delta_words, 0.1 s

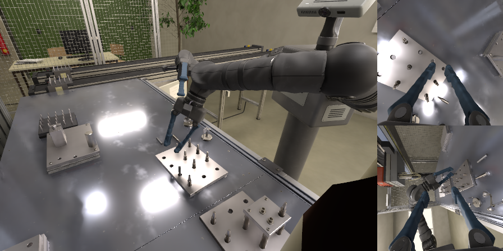R -26 269 782, -1 22 -98, -17 96 22, 63. L -54 395 531, -42 89 -18, -84 -31 44, 26. Camera 484, 0 51 86, 100 0 0

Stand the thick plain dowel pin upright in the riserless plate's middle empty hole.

R right 0 L left 10 up 1 away 22 tipaway 9 ccw 7 tipright 2
